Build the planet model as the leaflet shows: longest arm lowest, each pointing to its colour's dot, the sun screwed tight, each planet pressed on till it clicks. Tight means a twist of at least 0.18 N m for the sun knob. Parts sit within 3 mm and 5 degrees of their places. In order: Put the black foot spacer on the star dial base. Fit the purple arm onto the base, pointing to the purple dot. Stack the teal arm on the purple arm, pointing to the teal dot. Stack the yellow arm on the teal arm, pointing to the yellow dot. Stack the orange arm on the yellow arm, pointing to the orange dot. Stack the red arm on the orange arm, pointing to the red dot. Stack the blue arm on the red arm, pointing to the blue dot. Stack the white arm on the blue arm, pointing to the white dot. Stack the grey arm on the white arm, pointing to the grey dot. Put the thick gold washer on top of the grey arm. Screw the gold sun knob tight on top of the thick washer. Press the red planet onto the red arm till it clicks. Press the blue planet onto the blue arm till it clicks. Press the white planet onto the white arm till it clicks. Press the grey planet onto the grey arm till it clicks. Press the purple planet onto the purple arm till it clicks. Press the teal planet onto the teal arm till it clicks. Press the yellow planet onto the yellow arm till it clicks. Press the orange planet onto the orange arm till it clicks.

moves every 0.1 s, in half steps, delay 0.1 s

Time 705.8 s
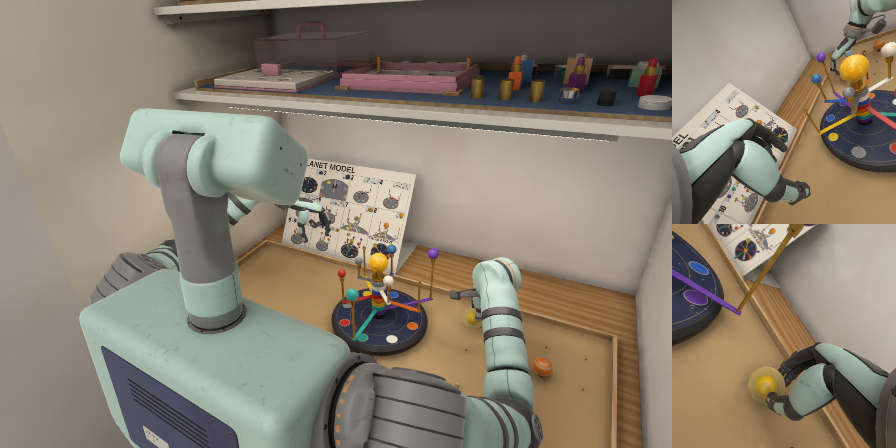C528 R576672446500600501522499598017t514526602i519557604m505556604e558649354 L479634486508599485411500454031t513491605i513431605m505464563e398627452

Rt500499501i500498500m500499500
Rt500499501i500498500m500499500
Ri500498500m500499500
R500498496t500501500m500498500
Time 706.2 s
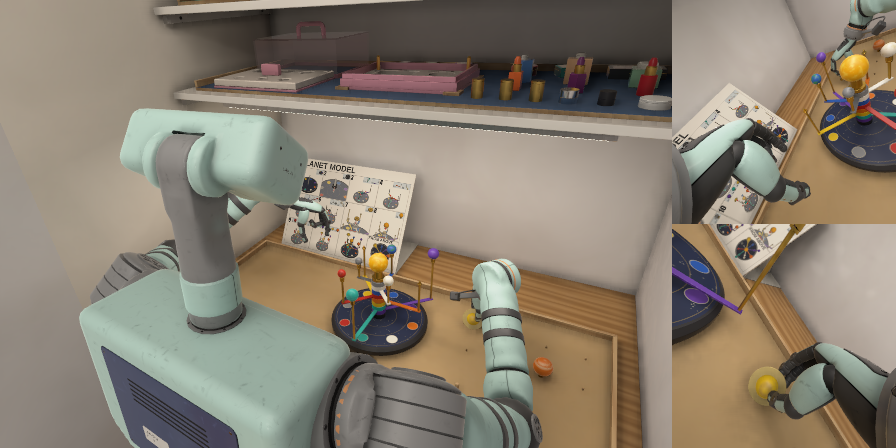C528 R576672446500600501522499598014t513527603i519555605m505553604e558649354 L479634486508599485411500454031t513491605i513431605m505464563e398627452

Ri500497500
Rm500498500
Rt500502500
Ri500497499
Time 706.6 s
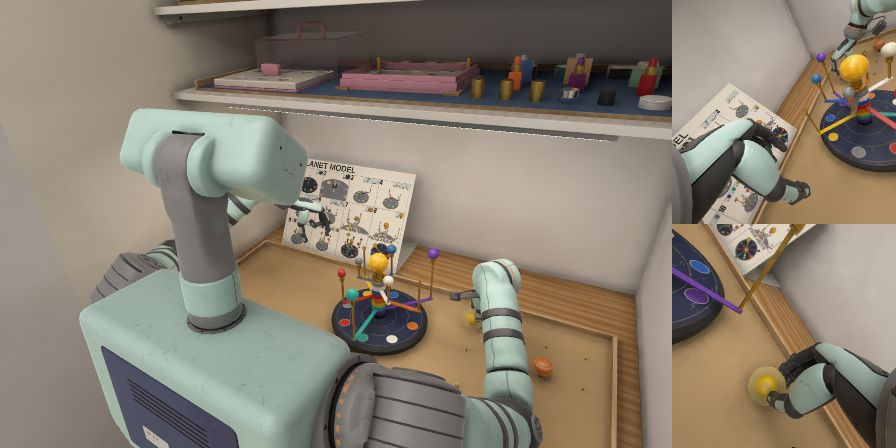C528 R576672446500600501522499598013t513527603i520555605m505552604e558649354 L479634486508599485411500454031t513491605i513431605m505464563e398627452

Rt500501500i500499500
Rt500499500i500501500m500501500
Rt500498500m500502500
Rt500497500i500502500m500503500
Rt500497500i500503500m500503500
